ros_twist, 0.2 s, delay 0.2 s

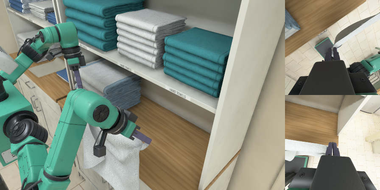R 306 -526 335, 63 -11 -77, 0 -99 14, 3. L 312 -147 336, -3 -21 -98, -45 -87 20, 5. Camera -37 -865 810, 58 60 -55, 72 -69 0

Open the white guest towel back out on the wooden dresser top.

right_twist: {linear: {x: 0.000, y: 0.000, z: 0.000}, angular: {x: 0.00, y: 0.00, z: 0.00}}
right_gripper: {position: 0.005}
left_twist: {linear: {x: 0.000, y: 0.000, z: 0.000}, angular: {x: 0.00, y: 0.00, z: 0.00}}
left_gripper: {position: 0.007}
